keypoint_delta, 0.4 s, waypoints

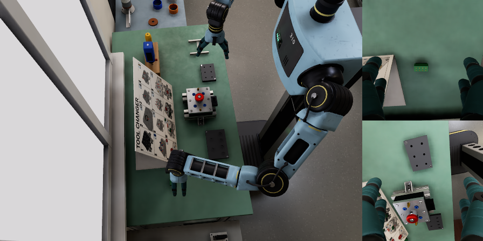R 119 1076 824, -2 99 -14, 99 0 -13, 112, tips 19 -66 131, 19 66 131, -19 66 131, -19 -66 131. L -33 1161 270, 0 100 0, 0 0 -100, 112, tips 18 66 131, 19 -66 131, -19 -66 131, -19 65 131. Base. Camera 2106, -2 91 41, 100 2 0

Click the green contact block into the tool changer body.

R500500500t500500500i500500500m500500500r500500500 L496510500501500523501500476t500484500i500515500m500515500r500485500 B500500500
